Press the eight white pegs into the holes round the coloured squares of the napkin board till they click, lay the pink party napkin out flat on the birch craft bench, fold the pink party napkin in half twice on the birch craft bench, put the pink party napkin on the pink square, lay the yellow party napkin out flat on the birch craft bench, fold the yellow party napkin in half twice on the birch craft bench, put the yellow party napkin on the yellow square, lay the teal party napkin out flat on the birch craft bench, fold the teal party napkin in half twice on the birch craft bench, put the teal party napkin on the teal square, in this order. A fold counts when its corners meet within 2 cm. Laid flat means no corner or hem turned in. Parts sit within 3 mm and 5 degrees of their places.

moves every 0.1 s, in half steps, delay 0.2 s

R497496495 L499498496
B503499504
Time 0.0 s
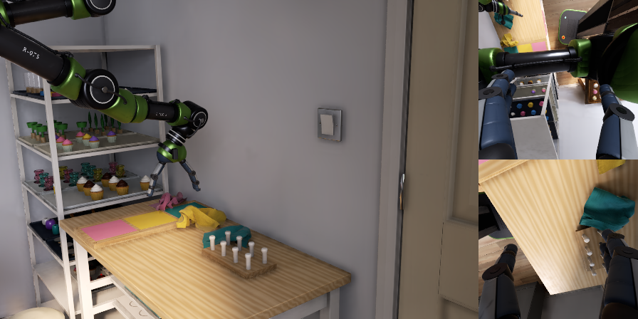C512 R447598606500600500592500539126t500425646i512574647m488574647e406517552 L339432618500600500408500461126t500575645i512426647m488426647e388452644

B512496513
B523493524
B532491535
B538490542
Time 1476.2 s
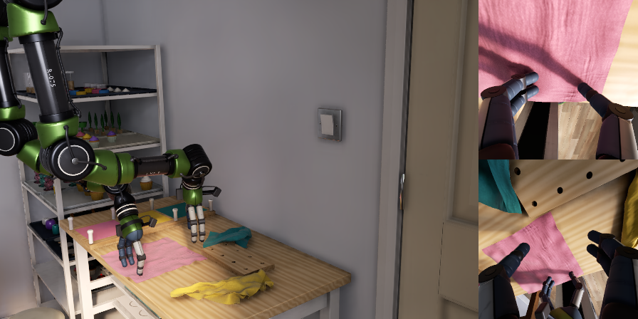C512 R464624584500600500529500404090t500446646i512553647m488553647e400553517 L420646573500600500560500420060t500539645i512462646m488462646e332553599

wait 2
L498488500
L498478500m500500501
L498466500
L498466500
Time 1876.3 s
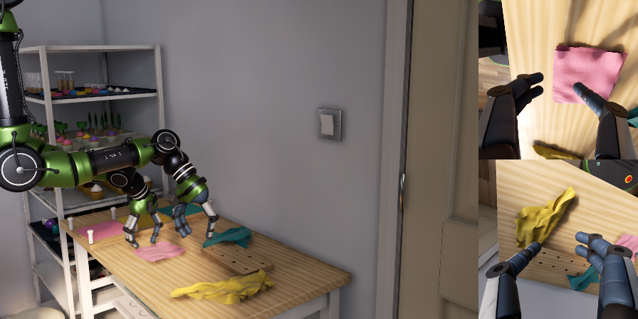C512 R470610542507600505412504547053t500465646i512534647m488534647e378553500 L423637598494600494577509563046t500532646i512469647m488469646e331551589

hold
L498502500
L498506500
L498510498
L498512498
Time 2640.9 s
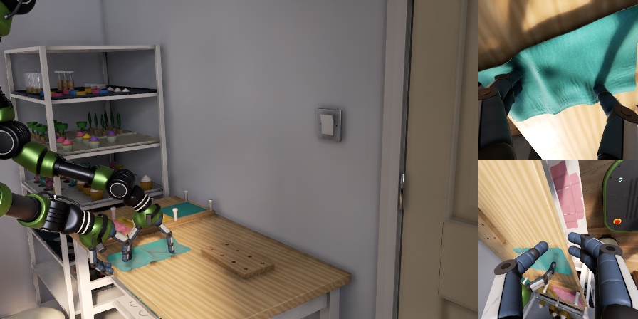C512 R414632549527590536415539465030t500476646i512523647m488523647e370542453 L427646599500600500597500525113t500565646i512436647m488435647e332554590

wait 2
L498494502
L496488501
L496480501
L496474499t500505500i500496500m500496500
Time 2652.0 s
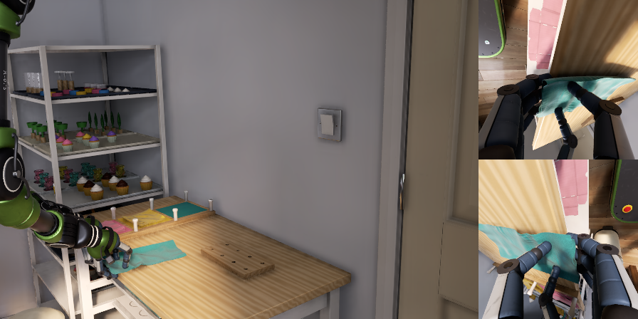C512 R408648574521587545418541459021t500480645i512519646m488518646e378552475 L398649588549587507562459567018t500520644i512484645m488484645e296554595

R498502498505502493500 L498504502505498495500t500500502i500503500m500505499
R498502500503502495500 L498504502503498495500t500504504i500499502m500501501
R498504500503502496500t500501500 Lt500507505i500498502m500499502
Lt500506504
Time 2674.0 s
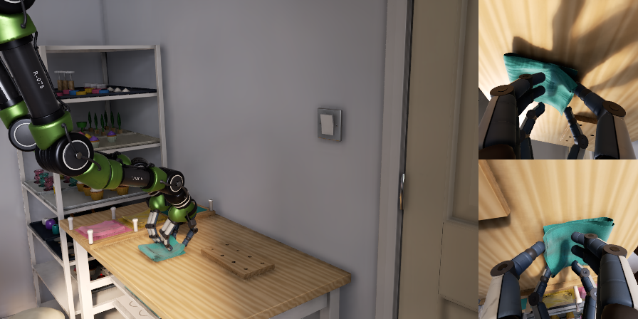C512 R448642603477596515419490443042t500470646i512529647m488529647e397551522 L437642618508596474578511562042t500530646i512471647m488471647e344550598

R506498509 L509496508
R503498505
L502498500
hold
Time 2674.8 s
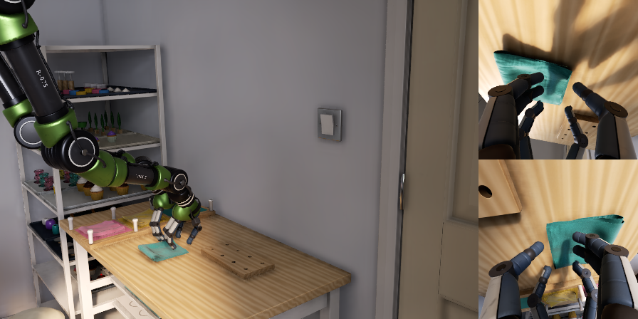C512 R450641605478596515419491442044t500469646i512530647m488530647e399550525 L439641620508596474578510562044t500531646i512470647m488470647e346549600

R500458482502502498500 L489458492502500500500
R496462469505504495500 L486464487504500503500
R494468456506506491500 L483474482505500503500
R494476448508508489500 L482484480505502505500
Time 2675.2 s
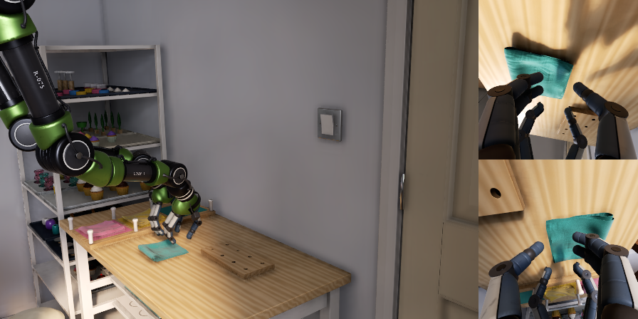C512 R451635604479596516418491443044t500469646i512530647m488530647e397551522 L438636620508596474578510562046t500532646i512469647m488469647e343550598

R494480446508510489500 L480492478505502505500
R492484445508510489500 L480494478505502505500
R492484445508510489500 L480496478505500505500
R493486444508508489500 L480498478507500505500
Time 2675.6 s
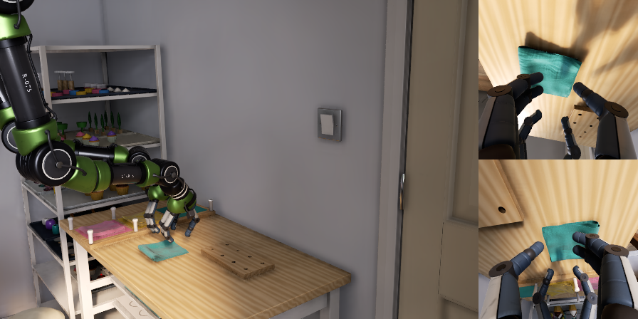C512 R450631595485597521415499447044t500469646i512530647m488530647e390554512 L436633616506597477578510562046t500532646i512469647m488469647e339551596

R493484444508508489500 L480498476505500505500
R489486443509510487500 L481498474505500505500
R487488442509510487500 L481500472507500505500
R487490442509510487500 L482502470507500505500
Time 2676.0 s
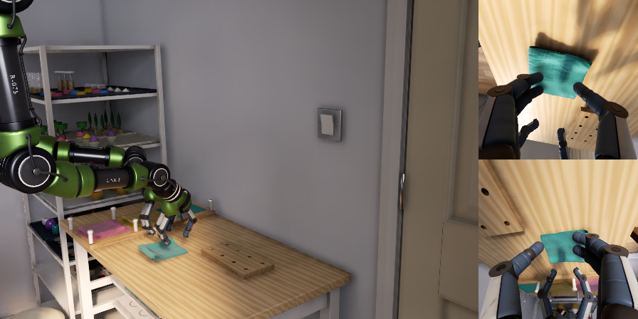C512 R449629586492596527413506451044t500469646i512530647m488530647e382555503 L433633613503598481578510562046t500532646i512469647m488469647e336552594

R487490444506508489500 L483502470507500507500
R487490444506508489500 L484504468507500507500
R486490446504510489500 L484506468509500508500
R484490446506510489500 L484506466509502508500
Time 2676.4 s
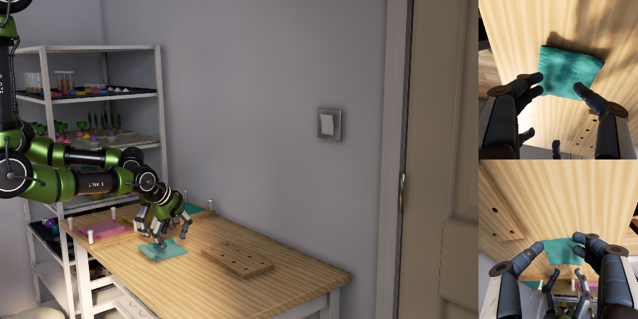C512 R448627577500595531411515456044t500469646i512530647m488530647e373555494 L430633608499599484577511563046t500532646i512469647m488469647e334553592

R484490446507510487500 L484506466509500508500
R484490446507508487500 L484508466507500507500
R484492446504508489500 L484508466507500505500
R487494455504508491500 L487506471505500505500
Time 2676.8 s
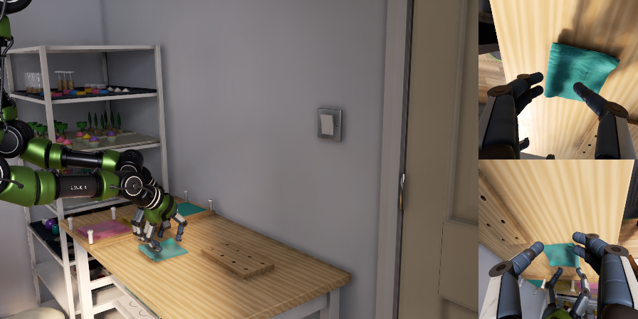C512 R446626568509593534410522462044t500469646i512530647m488530647e365553487 L427634603494599489577511563046t500532646i512469647m488469647e334553591

R489496463504506493500 L488504477505500505500
R492496478 L493502486
hold
hold
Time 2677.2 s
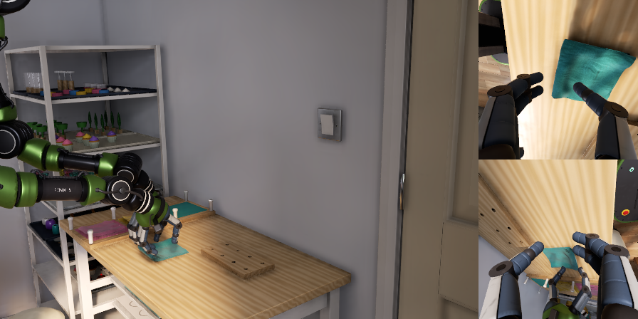C512 R444625560515592536410528466044t500469646i512530647m488530647e357551482 L425636598491599493576511563046t500532646i512469647m488469647e334553589

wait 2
L498500502
L498506502
L499510504
L499512504
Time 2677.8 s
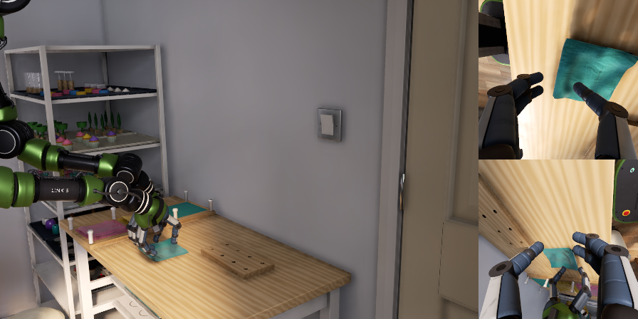C512 R444625560515592537410528467044t500469646i512530647m488530647e356551482 L425636598491599493576512564046t500532646i512469647m488469647e334553589

L499512504
L500512502
L500512502
L500512502
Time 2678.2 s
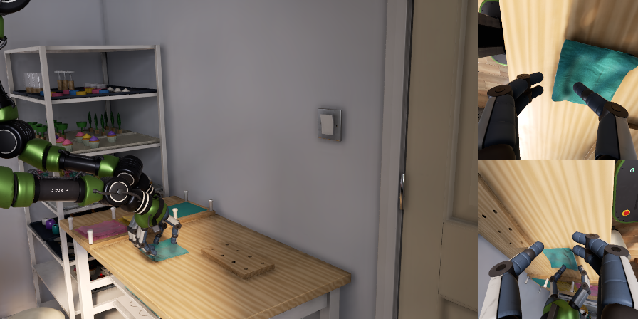C512 R444625560515592537410528467044t500469646i512530647m488530647e356551482 L425638598491599493576512564046t500532646i512469647m488469647e335553589

L500512502498500500500
L500514502
L500514500
L498514500
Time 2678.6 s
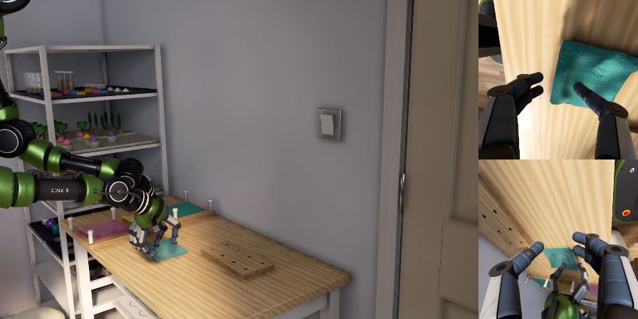C512 R444625560515592537410528467044t500469646i512530647m488530647e356551482 L425640599491599493576512563046t500532646i512469647m488469647e336553589

L498514500
L498514500
L498512500
L498512502
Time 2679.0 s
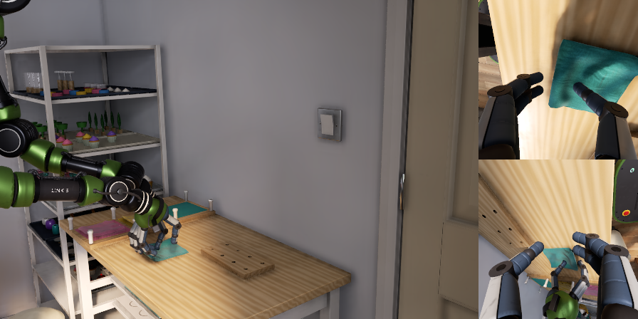C512 R444625560515592537410528467044t500469646i512530647m488530647e356551482 L426643599491599492576512563046t500532646i512469647m488469647e337552589

hold
hold
L498502500
hold
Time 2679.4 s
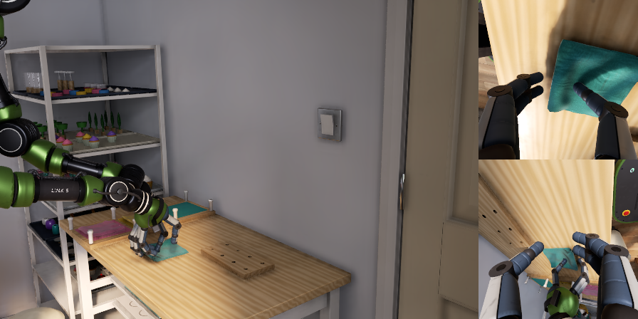C512 R444625560515592537410528467044t500469646i512530647m488530647e356551482 L426645599491599492576512563045t500532646i512469647m488469647e338552590

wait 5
Lt500502500
hold
hold
hold
L498502500
Lt500502501
hold
Lt500503501
hold
hold
L496502499
L493502496t500504501
L489502494
L485502491
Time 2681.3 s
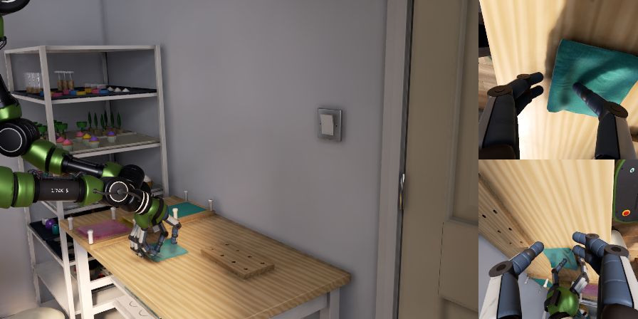C512 R444625560515592537410528467044t500469646i512530647m488530647e356551482 L426645599491599492576512563045t500531645i512469647m488469647e338552590

L484502489
L482502488
L480504488t500499500
L480504488t500498500
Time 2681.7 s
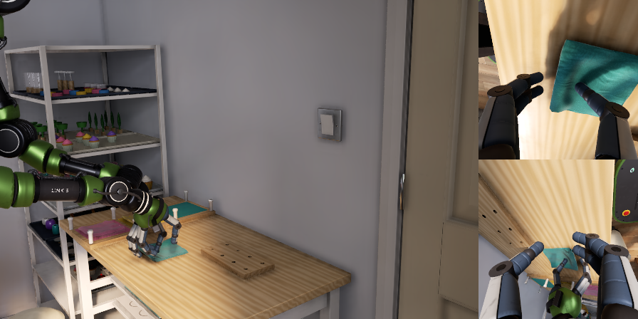C512 R444625560515592537410528467044t500469646i512530647m488530647e356551482 L424645598491599492576511563049t500535646i512469647m488469647e337552589

L482502488
L482502490t500497500
L482502490
L480502488t500497499
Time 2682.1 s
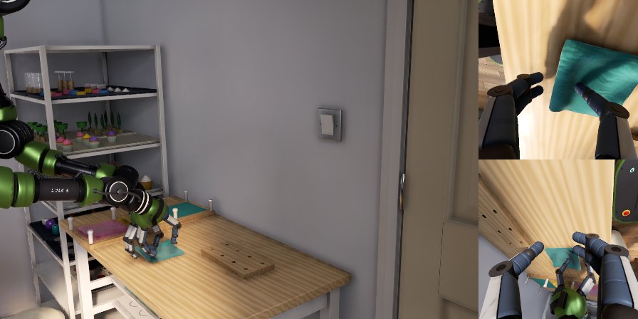C512 R444625560515592537410528467044t500469646i512530647m488530647e356551482 L422645596491599492576511563048t500535646i512469647m488469647e334553589

L482502488t500497499
L482502488
L482502488
L482502488
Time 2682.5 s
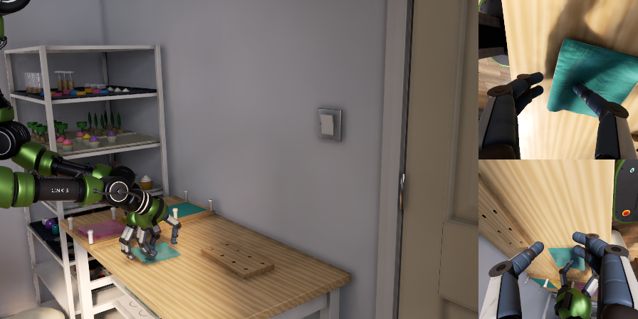C512 R444625560515592537410528467044t500469646i512530647m488530647e356551482 L419645594491599492576512563045t500532645i512469647m488469647e332554588

L484502491
L484502491
L484502491
L482502488t500500501
